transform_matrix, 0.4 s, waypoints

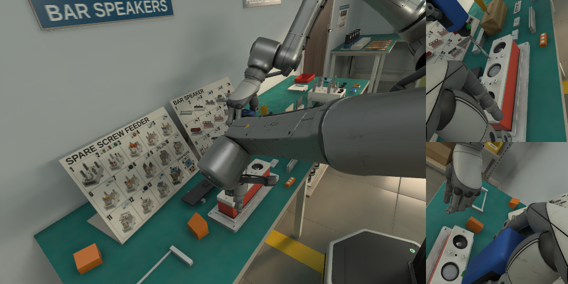R 582 173 247, 0 0 -100, 44 90 0, 35, tips 14 24 134, 26 75 135, 7 77 135, -11 47 60. L 533 366 123, 0 0 -100, -33 95 -1, 7, tips 16 -34 135, 17 -67 135, 7 -47 80, -11 -43 71. Base. Camera 354 772 565, 44 -75 -49, -89 -45 -11
right matrix: -0.900 0.436 0.003 0.582 0.436 0.900 0.001 0.173 -0.003 0.002 -1.000 0.247; gripper: 0.035; thumb: 0.014 0.024 0.134; index: 0.026 0.075 0.135; middle: 0.007 0.077 0.135; ring: -0.011 0.047 0.060
left matrix: -0.946 -0.325 0.003 0.533 -0.325 0.946 -0.005 0.366 -0.001 -0.005 -1.000 0.123; gripper: 0.007; thumb: 0.016 -0.034 0.135; index: 0.017 -0.067 0.135; middle: 0.007 -0.047 0.080; ring: -0.011 -0.043 0.071
base: 0.000 0.000 0.000

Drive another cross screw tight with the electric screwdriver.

right matrix: -0.900 0.436 -0.001 0.581 0.436 0.900 -0.001 0.172 0.000 -0.002 -1.000 0.236; gripper: 0.021; thumb: 0.018 0.064 0.119; index: 0.023 0.056 0.129; middle: 0.006 0.057 0.127
left matrix: -0.946 -0.325 0.002 0.534 -0.325 0.946 -0.005 0.366 0.000 -0.005 -1.000 0.123; index: 0.017 -0.067 0.136
